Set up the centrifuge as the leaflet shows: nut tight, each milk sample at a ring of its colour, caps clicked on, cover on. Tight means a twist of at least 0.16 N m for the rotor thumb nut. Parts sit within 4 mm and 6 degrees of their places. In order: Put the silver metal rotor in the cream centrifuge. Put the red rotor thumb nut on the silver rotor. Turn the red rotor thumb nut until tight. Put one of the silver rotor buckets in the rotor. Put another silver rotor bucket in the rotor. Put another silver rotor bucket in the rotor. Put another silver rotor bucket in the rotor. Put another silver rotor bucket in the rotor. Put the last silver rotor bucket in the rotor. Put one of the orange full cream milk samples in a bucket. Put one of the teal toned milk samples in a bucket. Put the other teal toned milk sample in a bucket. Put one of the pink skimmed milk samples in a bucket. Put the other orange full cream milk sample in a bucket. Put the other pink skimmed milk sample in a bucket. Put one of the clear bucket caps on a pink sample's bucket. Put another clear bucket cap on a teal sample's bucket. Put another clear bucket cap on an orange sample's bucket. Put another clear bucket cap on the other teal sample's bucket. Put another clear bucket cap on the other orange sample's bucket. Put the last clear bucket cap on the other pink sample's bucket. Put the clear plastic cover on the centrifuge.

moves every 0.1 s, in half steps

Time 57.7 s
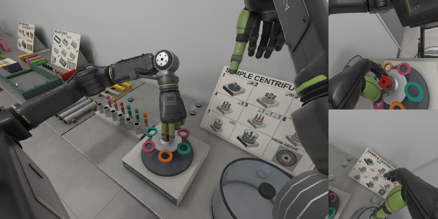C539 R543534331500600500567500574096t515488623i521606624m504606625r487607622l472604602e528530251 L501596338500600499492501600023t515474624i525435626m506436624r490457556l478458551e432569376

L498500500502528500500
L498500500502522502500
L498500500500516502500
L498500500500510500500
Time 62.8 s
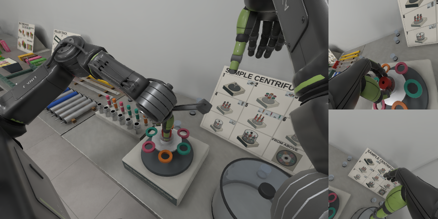C539 R543534331500600500567500574096t515488623i521606624m504606625r487607622l472604602e528530252 L500596338500600500497500400028t515476625i523434625m506433625r490460566l479461560e438540358

L496502500500510500500t503466487i499515495m500514494
L496500502500520500500t503468488r500500497l501500497
L496500504500532500500i498516495m500515494r500500497l500500497
L496500504500542500500
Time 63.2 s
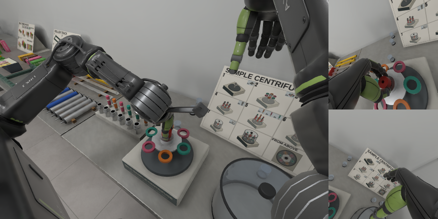C539 R543534331500600500567500574096t515488623i521606624m504606625r487607622l472604602e528530252 L500596338500600500486500401025t515474624i524435625m506434624r490460562l479461556e436540361

L496500502500556500500t503468488r500500497l500500498
L498500502500566500500r500500497l500499498
L498500502500570500500e455508547
L498500502500570500500
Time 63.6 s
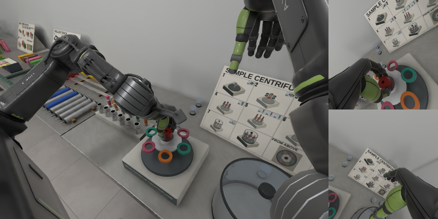C539 R543534331500600500567500574096t515488623i521606624m504606625r487607622l472604602e528530252 L500596338500600500441500419025t515474624i524435625m506434624r491460559l479460553e428541369

L498500502500572500500r499499498l500499498
L498500502500572498500
L498500502500572498500
L498500502500572500500m499514495r500498499l500499499e460532537
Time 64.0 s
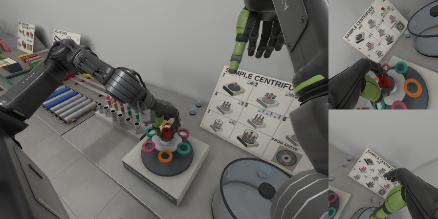C539 R543534331500600500567500574096t515488623i521606624m504606625r487607622l472604602e528530252 L500596338500600500409500459025t516474624i525435625m506434624r490459557l478459551e419547379

L498500502500572500500
L500500502500570500500
L500500502498570498500
L500500502498572498500
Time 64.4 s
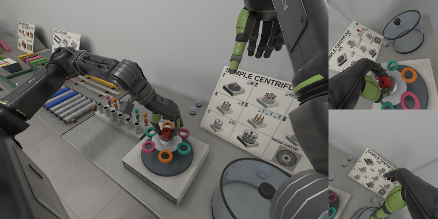C539 R543534331500600500567500574096t515488623i521606624m504606625r487607622l472604602e528530252 L500596338500600500401500510024t516474624i524435625m506435625r490458556l478458551e414555384

L500500502500572500500
L500500502500572500500
L500500502500572500500
L500500502500572498500e530534492
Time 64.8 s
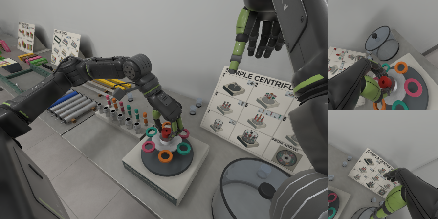C539 R543534331500600500567500574096t515488623i521606624m504606625r487607622l472604602e528530252 L500596338499600500419499559024t517474624i525435625m506435625r490458556l478458551e416564385

L500500500500572500500
L500500500498570500500
L500500500498570500500
L500500500500572500500
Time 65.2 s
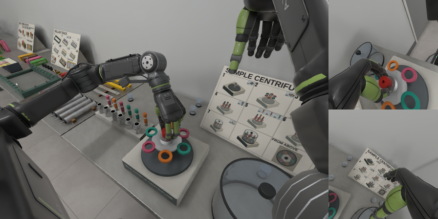C539 R543534331500600500567500574096t515488623i521606624m504606625r487607622l472604602e528530251 L500596338500600500453500588024t517474624i525435625m506435625r490458556l478458551e425569381

L500500500500572500500
L500500500500570500500t500468488e557492454
L500500500500562500500
L500498500502552500500
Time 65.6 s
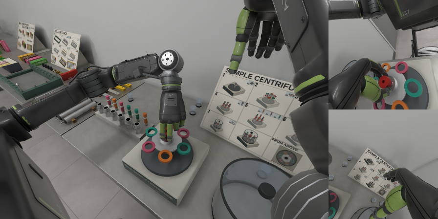C539 R543534331500600500567500574096t515488623i521606624m504606625r487607622l472604602e528530252 L500596338500600500507500600024t516474624i525434625m506435625r490458556l478458551e436569373

L500498500500540500500e530484466
L500500500500528500500
L500498500500514500500e511486485
hold
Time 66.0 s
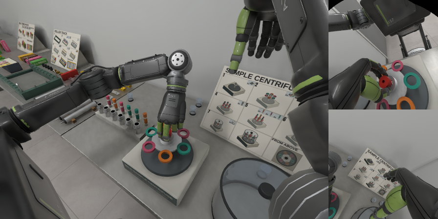C539 R543533331500600500567500574096t515488623i521606624m504606625r487607622l472604602e528530252 L501596338499600499528501596024t516474624i525434625m506435625r490458556l478458551e440566368

Lt500469488i496517494
hold
Lt499476492i498513496m500510496
Lt500492498i500505499m500504499
L500498498502500498500t500501500i501499500m500499500e500490500
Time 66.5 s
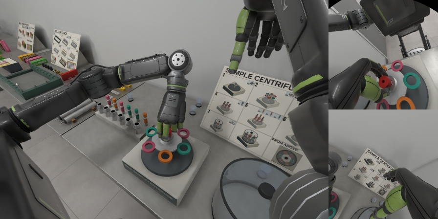C539 R543533331500600500567500574096t515488623i521606624m504606625r487607622l472604602e528530252 L500596338499600499528501596025t516474624i524434625m506434625r490458556l478458551e440566368

Lt500503500i500497500m500497500
Lt500504500i500495500m500495500
L498498500t499508500i500491500m500490500r500500503l500502504
Lt499506500i499493500m500493500r500501504l500501503
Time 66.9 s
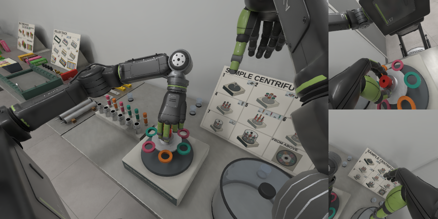C539 R543534331500600500567500574096t515488623i521606624m504606625r487607622l472604602e528530252 L501596338500600500528500596033t516477624i525429626m506430625r490458556l478458551e440564368

Lt499503500i499497500m500496500r500502507l501502506
L496498498500498500500r500501504l501500503
L496498498500488500500r500500504l500500503
L496498500500474500500r500500502l500500502
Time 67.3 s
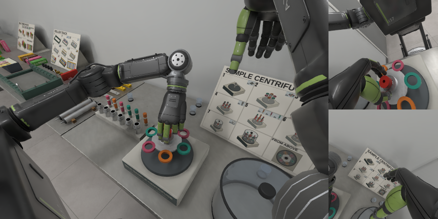C539 R543534331500600500567500574096t515488623i521606624m504606625r487607622l472604602e528530252 L501596338500600500525500597042t515482624i524425626m506424625r490459563l479460557e439564369

L498498500500456500500r500501503
L498498500500442500500r500500502e455500541
L496496500500426498500r500500502l500500501
L496496502500412498500e427486551
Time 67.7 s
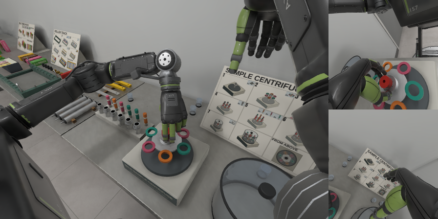C539 R543533331500600500567500574096t515488623i521606624m504606625r487607622l472604602e528530251 L501596338500600501484499599042t515482624i524425626m506424625r490459566l478460558e430564377

L496498502498406498500
L496498502498406498500l501501501
L496496500500406498500e441448520
L496496500500406500500
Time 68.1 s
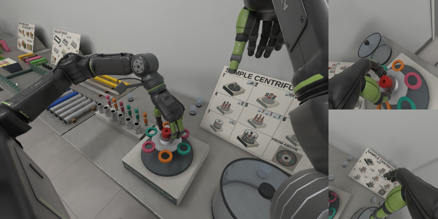C539 R543533331500600500567500574096t515488623i521606624m504606625r487607622l472604602e528530251 L501596339500600501424499566042t515482624i524425626m506424625r490459566l479461560e415557384

L498496498498410500500
L498498498498412498500e482424475
L496498498500412498500
L496498498500410500500
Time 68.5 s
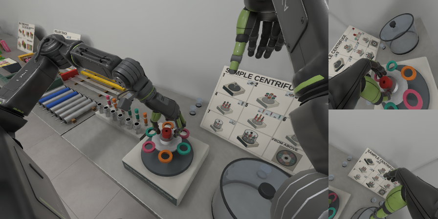C539 R543534331500600500567500574096t515488623i521606624m504606625r487607622l472604602e528530252 L501596339500600500401500514042t515482624i524425626m506424625r490459567l479461560e411541380

L498498498500408500500
L498498500500406500500e542442437
L498498500500406500500
L498498498500404500500
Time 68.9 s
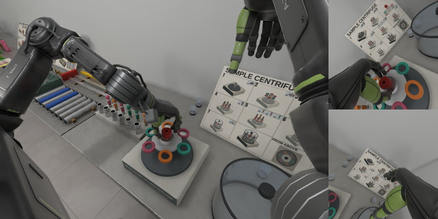C539 R543533331500600500567500574096t515488623i521606624m504606625r487607622l472604602e528530252 L500596339500600500414500449042t515482624i524425626m506424625r490459567l479461560e419529368

L496498498500404500500e561474422
L496498498500404500500e564496436
L496498496500414500500e564532466
L498500496500428502500e561556490
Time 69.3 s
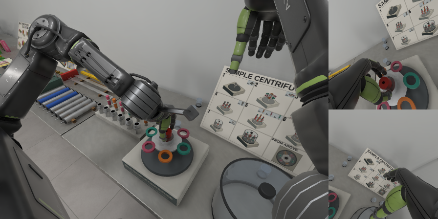C539 R543533331500600500567500574096t515488623i521606624m504606625r487607622l472604602e528530252 L500596338501600500474501404042t515482624i524425626m506424625r490459567l479461560e431529356

L496502500498444502500e548556497
L496500500498460500500e534544498
L496500498500476500500
hold
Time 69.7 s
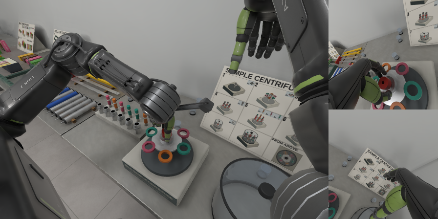C539 R543534331500600500567500574096t515488623i521606624m504606625r487607622l472604602e528530252 L500596338500600500505500400042t515482624i524425626m506424625r490459567l479461560e439538355

L496498498
hold
Lt500498500i500503500m500502500
Lt500495500i500506500m500505500
